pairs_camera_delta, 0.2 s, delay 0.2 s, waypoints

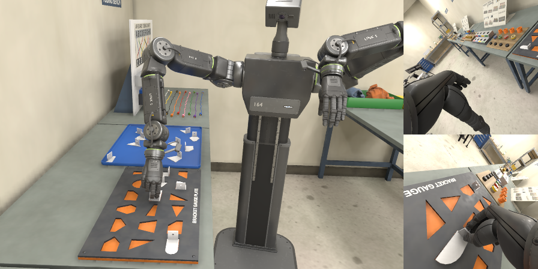R -152 194 985, -15 90 42, 10 43 -90, 0, tips 12 33 105, 19 45 105, 4 43 106, -8 36 47, -18 35 43. L 348 -49 868, -4 93 35, 18 -34 92, 81, tips 13 10 103, 18 -89 104, 3 -90 105, -11 -90 102, -24 -88 86. Base. Camera 571, 4 -94 -35

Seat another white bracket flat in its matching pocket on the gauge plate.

R: position x=-2 y=+4 z=+2 rotation rx=-2.9 ry=+1.4 rz=-4.2 thumb thumb_x=-2 thumb_y=+14 thumb_z=-6 index index_x=+0 index_y=-7 index_z=-3 middle middle_x=+0 middle_y=-7 middle_z=-4 ring ring_x=+0 ring_y=+0 ring_z=+0 little little_x=+1 little_y=-1 little_z=+0 | L: position x=+0 y=+0 z=+0 | base forward=+0 left=+0 turn_left=+0.1
